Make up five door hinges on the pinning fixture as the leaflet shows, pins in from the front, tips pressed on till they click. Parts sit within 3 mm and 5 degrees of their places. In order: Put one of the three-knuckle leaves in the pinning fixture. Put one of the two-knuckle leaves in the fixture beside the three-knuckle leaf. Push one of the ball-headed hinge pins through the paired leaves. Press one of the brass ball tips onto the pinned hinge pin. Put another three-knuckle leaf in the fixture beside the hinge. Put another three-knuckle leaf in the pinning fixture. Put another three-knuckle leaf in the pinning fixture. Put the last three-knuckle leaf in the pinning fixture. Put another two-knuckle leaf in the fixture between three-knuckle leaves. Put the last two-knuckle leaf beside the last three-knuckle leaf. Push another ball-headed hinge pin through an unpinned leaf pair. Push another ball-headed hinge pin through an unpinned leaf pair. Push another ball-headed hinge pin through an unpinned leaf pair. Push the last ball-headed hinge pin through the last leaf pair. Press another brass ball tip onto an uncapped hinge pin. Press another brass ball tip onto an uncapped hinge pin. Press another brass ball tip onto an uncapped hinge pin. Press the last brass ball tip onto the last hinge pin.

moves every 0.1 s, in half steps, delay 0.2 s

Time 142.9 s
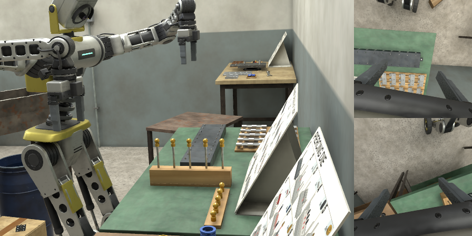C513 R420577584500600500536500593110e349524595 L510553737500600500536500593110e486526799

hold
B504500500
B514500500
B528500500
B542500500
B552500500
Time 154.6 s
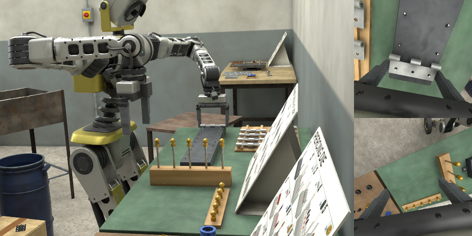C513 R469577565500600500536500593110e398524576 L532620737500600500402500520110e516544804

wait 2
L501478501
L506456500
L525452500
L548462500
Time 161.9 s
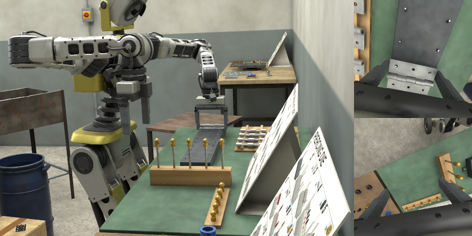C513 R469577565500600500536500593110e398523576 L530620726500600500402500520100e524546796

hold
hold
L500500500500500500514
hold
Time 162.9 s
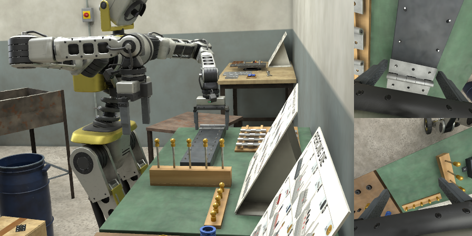C513 R470577565500600500535500594110e398523576 L530620726500600501402499520110e525546796

R527504507504480493494 L500488500
R531504511504474493495 L500486500
R534504511504472490500 L500484500
R535504510506472489492 L500482500
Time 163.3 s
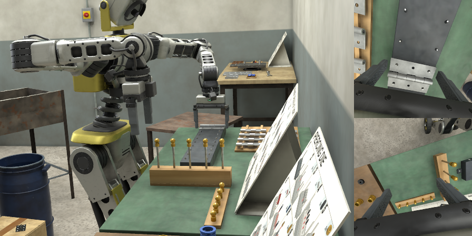C513 R475577567504600503521496598097e401527575 L530618726500600500402500520110e524546796

R537502511506470489500 L500482500
R537504511504470490494 L500482500
R537506511506470491500 L501482501
R538506512506470491494 L501482501
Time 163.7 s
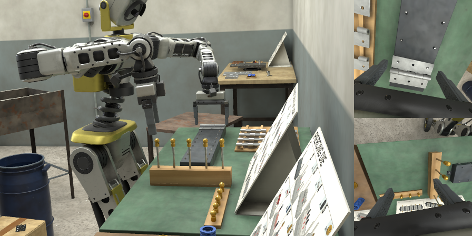C513 R484578570512599510495491599083e406534572 L530613726500600500402500520110e524544797

R538506512504470490500 L500484500
R535506512506470489494 L501484501
R535504512506470489500 L501484504
R535502512504472490494 L500484506
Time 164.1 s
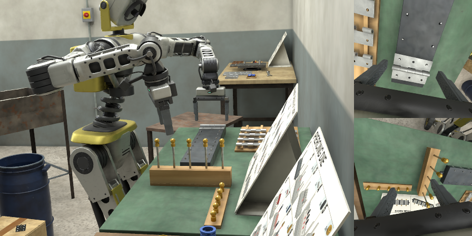C513 R491579572515597516474488596071e413542570 L530610727500600501402500520110e524543797

R535504512504472490500 L503484506
R535506512507470490497 L503486506
R535508512506470491500 L504486507
R534510511504470490496 L504484507
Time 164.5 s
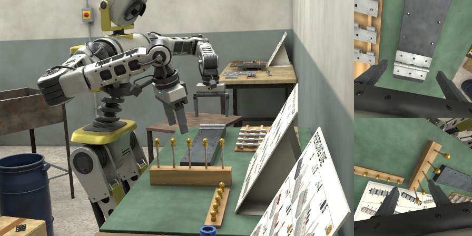C513 R499580575518595524452487587062e420549570 L530606728500600500402500520110e522542799

R534510511504470490500 L503484508
R534510511504470490497 L503486508
R534512511506470489500 L504488510
R534512511507472490496 L506486511
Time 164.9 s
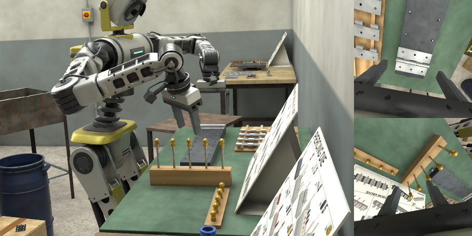C513 R507582577519593532433488573055e429554571 L531603730500600500402500520110e521540800

R534512514506472491500 L507484510
R534512514504470490496 L506486508
R534512511504470490500 L504486510
R533510510506470489497 L506486511
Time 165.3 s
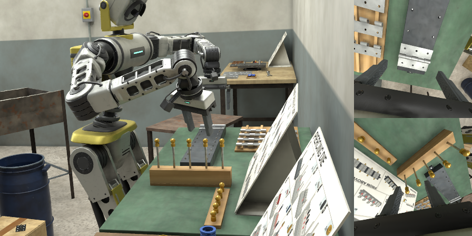C513 R514585580517590541417491555047e438559572 L532600732500600500402500520110e519539802

R533512513506470489500 L506488511
R533512513504472490497 L504488510
R530510510504474493500 L504488510
R526506508504478493500 L503490508
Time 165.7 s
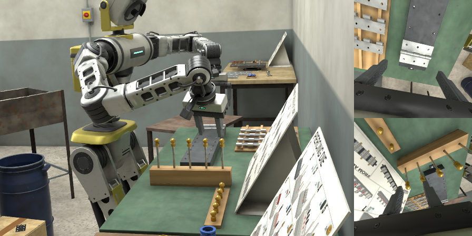C513 R522588583514587548406496534041e447561575 L533597734500600500402500520110e517538804

R518504507503482494500 L503492506
R511504506501488496500 L503494503
R507502504501494496500
R503500500500498497503
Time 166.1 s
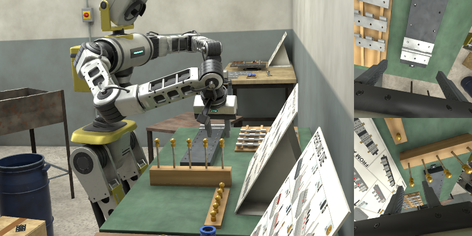C513 R526589584510585552402500520041e454561577 L534595735500600501402499520110e516538805

R500500500500500500500
hold
hold
R500500500500500500496
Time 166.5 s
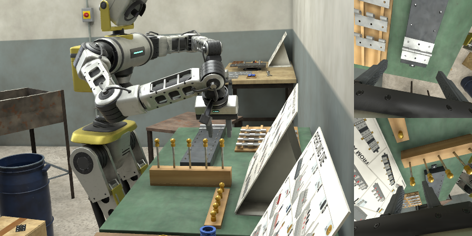C513 R526589584511585552402500520044e454561577 L534595735500600501402500520110e516538805

hold
hold
R503508503
R504516507500500500496
R504522513
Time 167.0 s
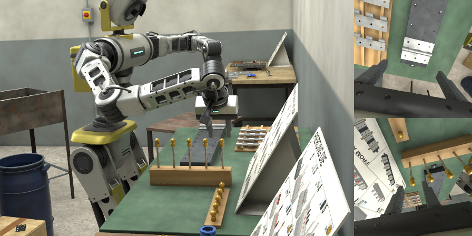C513 R526589584511585552402500520040e454561577 L534595735500600501402500520110e516538805

R504524516
R504528516
R504528516500500500497
R503520511500500500507
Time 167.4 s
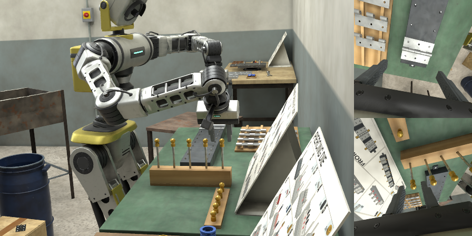C513 R527594587511585552402500520036e454564578 L534595735500600501402500520110e516538805

R501512507
hold
hold
hold
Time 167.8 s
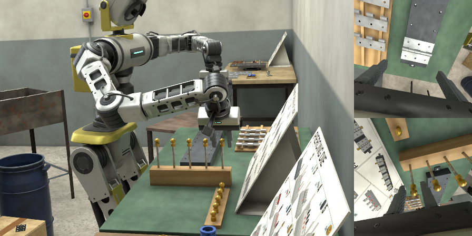C513 R528598590510585552402500520033e454566579 L534595735500600501402500520110e516538805

R500498500500500500491
R499498501500500500467
R499498501
hold
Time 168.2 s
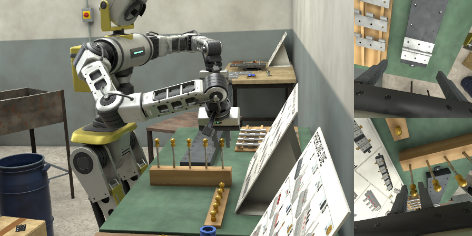C513 R528598590511585552402500520013e454566579 L534595735500600501402500520110e516538805

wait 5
R500490500
R500480500
R499470501
R497464500
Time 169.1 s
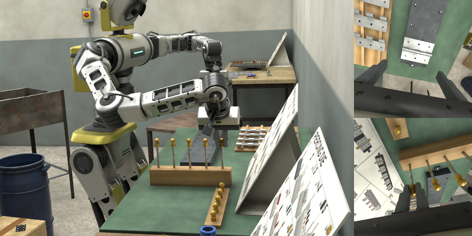C513 R528596590511585552402500520013e454565579 L534595735500600501402500520110e516538805

R499460499
R500458500e504476490
R501458501e501470487
R499462501e500474492
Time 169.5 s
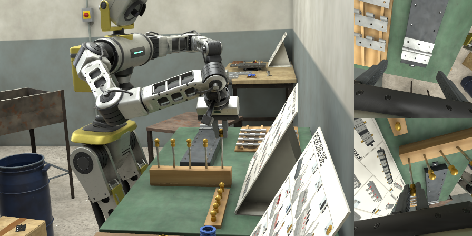C513 R527587590510585552402500520013e454561577 L534595735500600501402500520110e516538805

R497470500e500482494
R500480500e500486497 L499500501
hold
R500498500 L500500500
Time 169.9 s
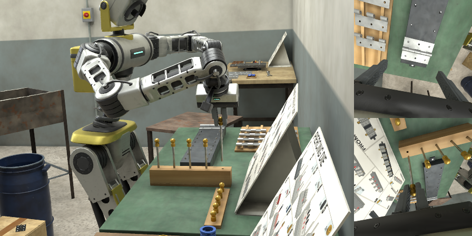C513 R527581590511585552402500520013e455557576 L534595735500600501402500520110e516538805

hold
hold
R500476506
R501450513e507472496
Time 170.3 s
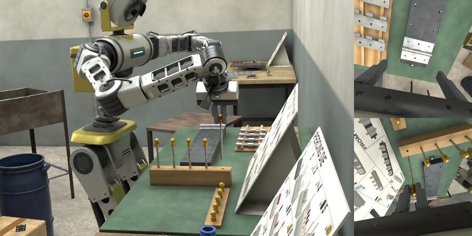C513 R527580590510585552402500520013e455556576 L534595736500600501402500520110e516538805

R504422518e508448491
R504410518e510436490
R504426516e508448494 Le497498500
R503454511e508470500
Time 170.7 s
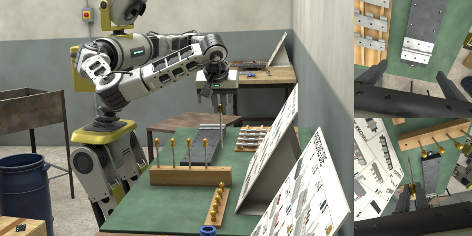C513 R528565593510585552402500520013e457547574 L534595736500600501402500520110e516538805

R503478506
hold
hold
hold
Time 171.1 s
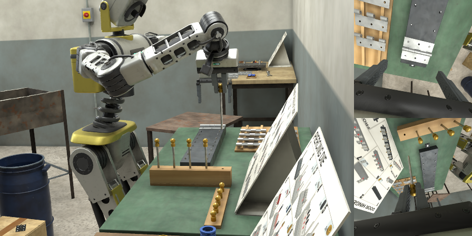C513 R529559595510585552402500520013e458543574 L534595736500600500402500520110e516537805

B499500501
B493500507
B483500518
B470499532
B458498544
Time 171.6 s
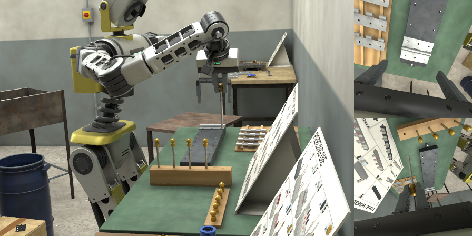C513 R529559596509585552402500518013e458543576 L532595737499600501402499518110e510537808

R497498503 L497498503 B449498553
B443497560
R500498503 L499500501 B439496565
B437496567
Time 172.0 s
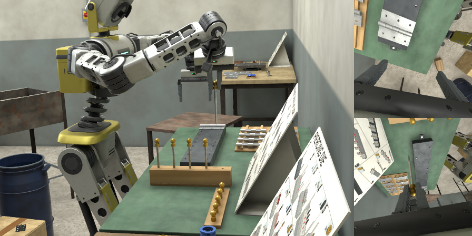C513 R524559617502585553400500504013e457543587 L507595757499600500400499504110e471537824

B439496565
B443497561
B449497554
R501502499 B458498545
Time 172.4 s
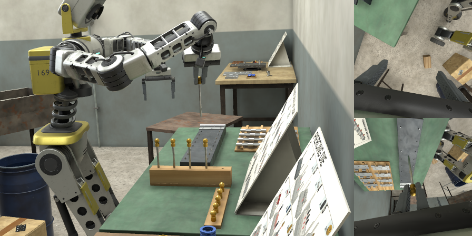C513 R512559643491585552401500484013e453543600 L467595777500600500401500484110e419537836

B468499534
R503502497 B480500521
B492500509
R503502497 L504500499
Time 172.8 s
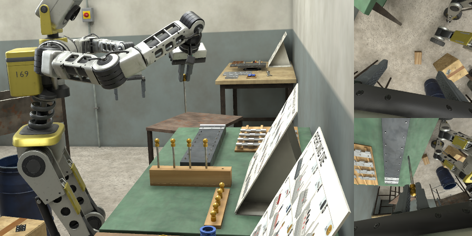C513 R502559658485585551404500472013e449543607 L440595785500600500404500472110e390537837

hold
hold
hold
hold
